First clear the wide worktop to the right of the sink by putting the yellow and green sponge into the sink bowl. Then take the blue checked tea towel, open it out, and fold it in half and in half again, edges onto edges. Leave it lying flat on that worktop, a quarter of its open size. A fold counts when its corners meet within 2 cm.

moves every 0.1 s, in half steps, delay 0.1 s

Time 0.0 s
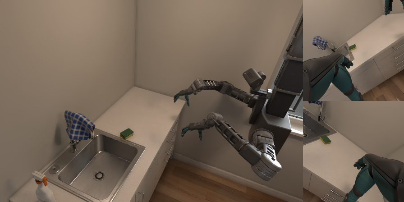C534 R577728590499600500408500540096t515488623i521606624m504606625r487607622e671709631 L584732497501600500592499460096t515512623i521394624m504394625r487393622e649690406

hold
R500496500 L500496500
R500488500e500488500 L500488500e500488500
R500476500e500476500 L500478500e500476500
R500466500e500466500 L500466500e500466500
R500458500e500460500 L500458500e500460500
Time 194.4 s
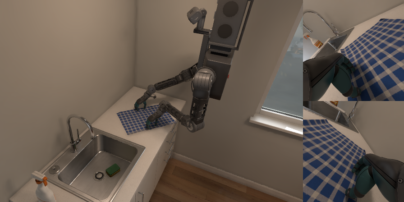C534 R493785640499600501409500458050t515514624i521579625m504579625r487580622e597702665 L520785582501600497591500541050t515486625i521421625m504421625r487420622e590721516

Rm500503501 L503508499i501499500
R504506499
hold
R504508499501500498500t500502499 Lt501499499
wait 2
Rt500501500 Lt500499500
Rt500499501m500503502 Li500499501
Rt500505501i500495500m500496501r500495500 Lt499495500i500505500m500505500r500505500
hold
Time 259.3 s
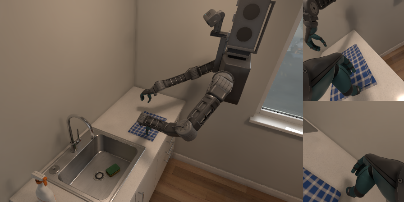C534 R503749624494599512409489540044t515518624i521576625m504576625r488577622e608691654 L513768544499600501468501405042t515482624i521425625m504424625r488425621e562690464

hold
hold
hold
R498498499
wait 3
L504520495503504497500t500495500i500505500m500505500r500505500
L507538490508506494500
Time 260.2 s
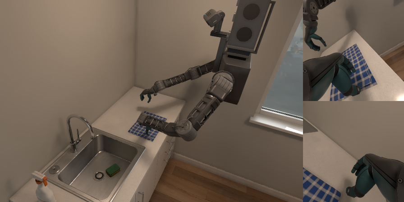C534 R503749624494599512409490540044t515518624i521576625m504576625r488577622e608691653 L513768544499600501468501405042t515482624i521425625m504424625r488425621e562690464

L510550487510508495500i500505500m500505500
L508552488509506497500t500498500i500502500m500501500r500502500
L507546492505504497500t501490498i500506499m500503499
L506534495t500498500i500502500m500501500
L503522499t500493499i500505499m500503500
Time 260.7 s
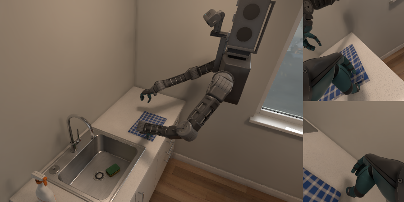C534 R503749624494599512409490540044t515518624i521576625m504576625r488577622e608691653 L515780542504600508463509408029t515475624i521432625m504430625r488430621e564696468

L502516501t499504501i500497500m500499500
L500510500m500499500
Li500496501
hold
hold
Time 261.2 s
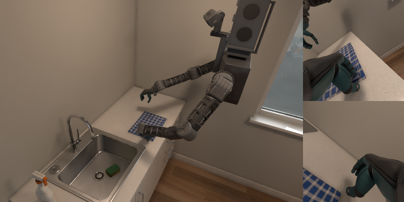C534 R503749624494599512409489540044t515518624i521576625m504576625r488577622e608691653 L516784541504600508463509408029t515475624i521431625m504431625r488430621e565697470

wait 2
Lt500495500i500506500m500504500r500504500
hold
Lt500495500i500506499m500504500r500504500
Lt500496500i500506499m500504500r500504500
Lt500497500i500505500m500504500r500504500
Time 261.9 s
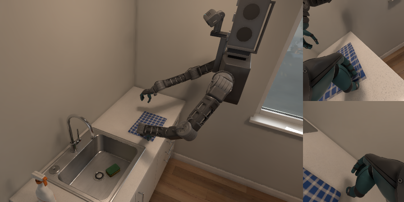C534 R503749624494599512409489540044t515518624i521576625m504576625r488577622e608691653 L516784541504600508463508408019t515470624i521437625m504435625r488435621e565697470

Lt500497500m500504500r500504500
Lt500496500i500504500m500505500r500504500
Lt500496500i500505500m500505500r500504500
Lt500496500i500505500m500505500r500505500
Lt500496500i500505500m500505500r500505500
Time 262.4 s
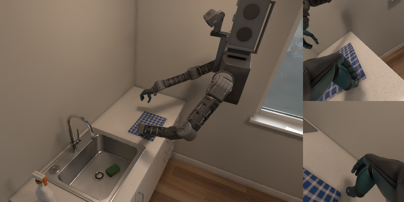C534 R503749624494599512409489540044t515518624i521576625m504576625r488577622e608691653 L516784541504600508463508408006t515465624i521444626m504442625r488441621e565697470

Lt500496500i500506500m500505500r500505500
Lt500495500i500506499m500505500r500505500
Lt500495500i500507498m500505500r500505500
Lt500493499m500505500r500505500
Lt500492499m500505500r500505500
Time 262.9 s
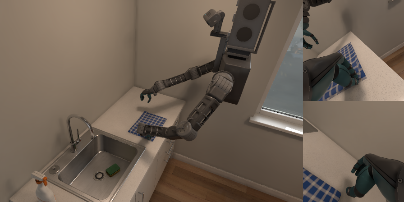C534 R503749624494599512409489540044t515518624i521576625m504576625r488577622e608691653 L516783542504600508463508408000t515462626i522449626m504450626r488450622e565697470

Lt501494498i499503499m500501499
Lt501488496i499506498m501502498
Lt502483494i499510497m501504498
Lt502483494i499511496
Lm500504498
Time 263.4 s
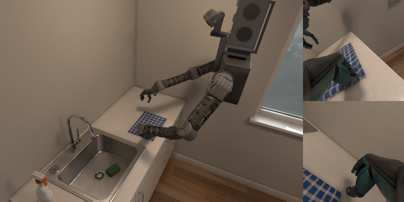C534 R503749624494599512409490540044t515518624i521576625m504576625r488577622e608691653 L516784541504600508463508408000t514457624i522451625m504452625r488453622e565697470

Lm500504498
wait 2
L504498499
L508498496
L511500493e502492486
L513500493t503485495
L512498495
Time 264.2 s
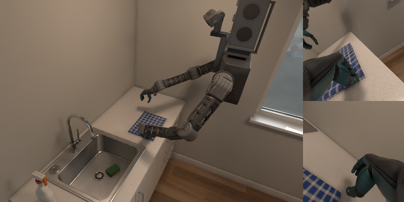C534 R503749624494599512409490540044t515518624i521576625m504576625r488577622e608691653 L517783541504600507463508408000t514456624i522451625m503452625r488453622e565696468

L510500495m501504498
hold
hold
R499500502
Li498510496
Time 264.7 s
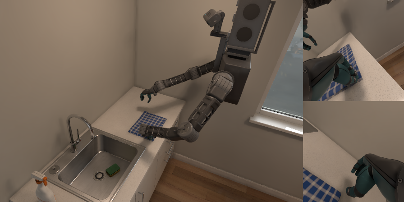C534 R503749624494599512409490540044t515518624i521576625m504576625r488577622e608691653 L519783540504600508463508408000t514456624i522451625m504452626r488453622e566696467

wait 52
L499494497t502488495i498507497m500502498r499498500
L495488494t502500499i500496501m500493500r499489501
L493480496500494500500t501515500i499485500m500485500r500485501
L489472501500488500500t502518501i500482501m500484501r500484500
L486464512497480501500t501516500i500484499m500487500r501490499
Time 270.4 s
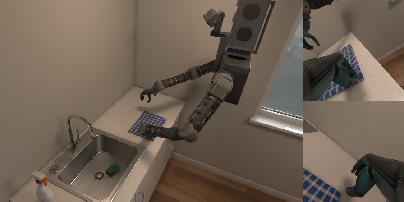C534 R503749624494599512409489540044t515518624i521576625m504576625r488577622e608691653 L518780539504600508465508407006t515463624i521443626m504442625r487441622e566695465

L483460522495472503500m500492500r500491499
L487466523497474501500
L491476516498482499500
L495486509500490500500t500501500
L499494504
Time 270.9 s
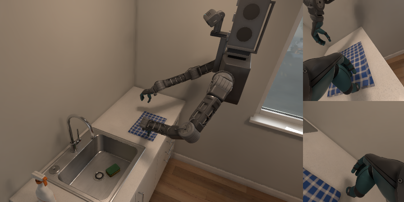C534 R503749624494599512409490540044t515518624i521576625m504576625r488577622e608691653 L514772544501600505484505401029t515475624i522431625m504431626r487430621e566691461

hold
hold
R508492494 L514498496506496500500t500506500i499494500m500494500r500495500
R517482486502500501500 L532496491515492500500t500507500i499493500m500493500r500493500
R527474481501500503500 L549496484523488499500
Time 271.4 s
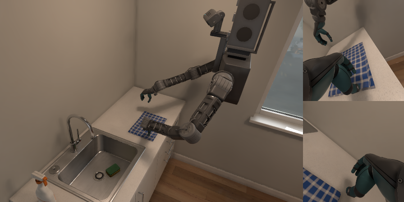C534 R504747623494599512409489540044t515518624i521576625m504576625r488577622e608691654 L516771544501600509487509401036t515478624i521428626m504428626r487427621e567691459

R529468480501500503500 L558494482530486499500i500498500
R531464480501500503500 L562496484532484499500
R532464477501500503500e510498516 L561498486530484499500e564498461
R534466479503500503500e508496515 L560504487530486499500e572506472
R534466479503500503500 L557506491532486499500
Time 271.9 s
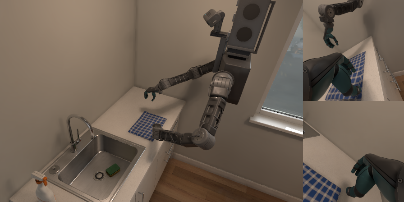C534 R512739618491599513409486540044t515518624i521576625m504576625r488577622e611692658 L532769541499594534500534406043t515482624i521424626m504424626r487423621e582689447

R531472482501500503500 L557512493531484501500
R528478486501500503500 L554516496530484503500
R525480487501500503500 L551518497530486505500
R525482487 L550520501530486505500
R523484488501500503500 L549524503530484505500e583538543
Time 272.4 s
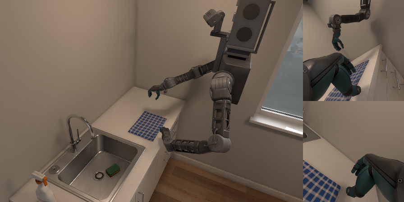C534 R520731613488598515410483539044t515518624i521576625m504576625r488577622e614692660 L547773540489579561512562422043t515482624i521424626m504424626r487423621e612700450

R523484488 L549526505529484507500
R524484489501500503500 L546528506529486507500e573538562
R524484491503500503500 L546528508530486505500e565538573
R519488491 L539524508524488505500e547528565
R513490492 L528516505516492503500e529518547
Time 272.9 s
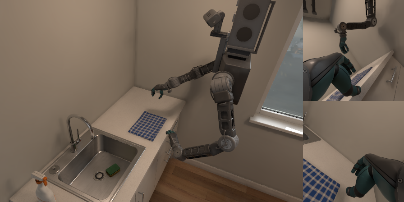C534 R526727610485598516410480539044t515518624i521576625m504576625r488577622e616693662 L558778542477561576517580442043t515482624i521424626m504424626r487423621e627708463

R508496496499500502500 L512508502508496500500
hold
R500500500 L500500500500500500500
hold
hold
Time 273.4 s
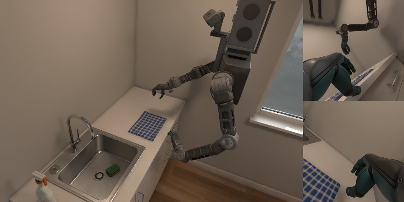C534 R527727610484597516410479539044t515518624i521576625m504576625r488577622e617693662 L560779543474556579517583447043t515482624i521424626m504424626r487423621e631710470

hold
hold
hold
hold
hold
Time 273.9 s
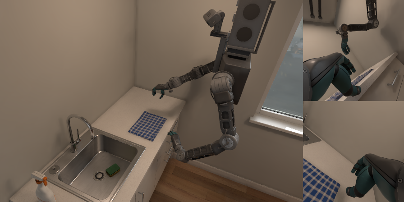C534 R527727610484597516410479539044t515518624i521576625m504576625r488577622e617693662 L560779543474556579517583447043t515482624i521424626m504424626r487423621e631710470

hold
hold
hold
hold
hold
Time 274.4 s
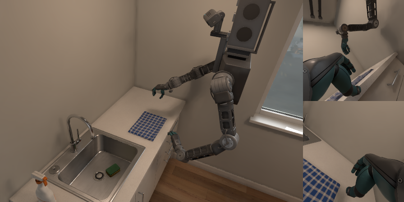C534 R527727610484597516410479539044t515518624i521576625m504576625r488577622e617693662 L560779543474556579517583447043t515482624i521424626m504424626r487423621e631710470

done
